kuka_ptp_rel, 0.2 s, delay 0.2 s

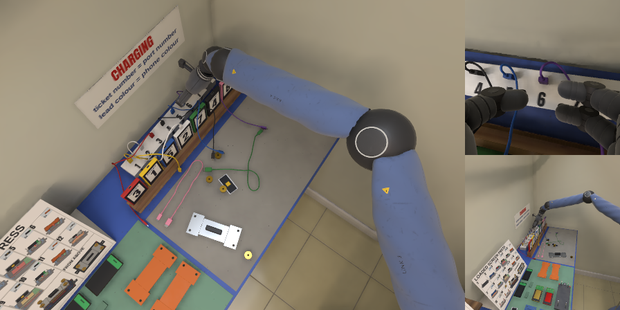R joints -1 109 -44 56 -25 36 -147, 469 -1231 919, 41 -20 -89, -64 -76 -13, 32, tips 0 -28 159, 15 26 160, -15 26 160. Torso joints 596. Base. Camera 427 -610 1880, -8 -35 -94, -98 19 1

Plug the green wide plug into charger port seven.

PTP_REL {A1 -0.01, A2 0.07, A3 -0.03, A4 -0.07, A5 0.01, A6 0.13, A7 0.01}
GRIP(32.2)
